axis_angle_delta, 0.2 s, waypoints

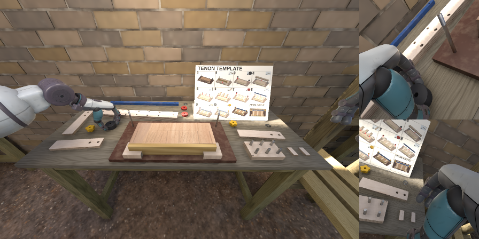R 580 -410 213, 3 9 -100, 99 -15 1, 59, tips 22 18 153, 30 97 154, 5 98 154. L 694 447 23, 0 0 -100, -94 35 0, 40, tips 21 -26 153, 30 -86 154, 6 -87 154. Camera 264 13 422, 79 12 -60, 15 -99 0

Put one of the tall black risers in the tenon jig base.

right position: 1.0 2.3 -0.4; rotation: -0.08 0.08 0.99 4.6; gripper: 5.9; thumb: 0.0 0.0 0.0; index: 0.0 0.0 0.0; middle: 0.0 0.0 0.0
left position: 0.0 0.0 0.0; gripper: 2.5; thumb: 0.2 -2.7 -0.7; index: -0.1 1.7 -0.4; middle: 0.1 1.0 -0.3
